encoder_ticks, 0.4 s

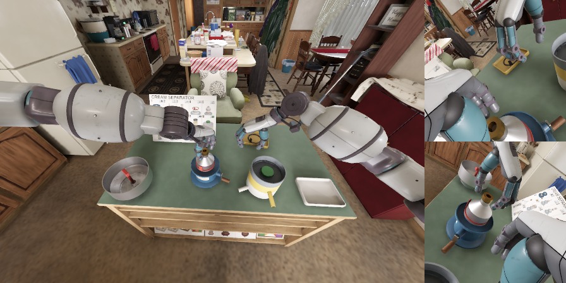R joints 70 52 -48 108 88 -72 -31, 649 -176 980, 0 0 -100, 26 97 0, 56, tips 21 20 153, 30 96 155, 6 96 154. L joints 120 44 -113 125 50 -51 65, 613 33 977, -1 -1 -100, -85 53 0, 56, tips 22 -20 153, 30 -96 154, 6 -96 154. Torso joints 490. Base. Head 0 45. Camera 191 1 1458, 71 0 -71, 0 -100 0
2849,2641,1504,3281,3048,1231,1692,56,21,20,153,30,96,155,6,96,154,3408,2551,765,3467,2619,1463,2792,56,22,-20,153,30,-96,154,6,-96,154,490,0,0,2048,2049,2559

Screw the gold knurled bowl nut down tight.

2851,2641,1504,3282,3048,1230,1692,56,21,20,153,30,96,155,6,96,154,3363,2450,823,3477,2585,1081,3267,56,22,-20,153,30,-97,154,6,-96,154,489,0,0,2048,2049,2559
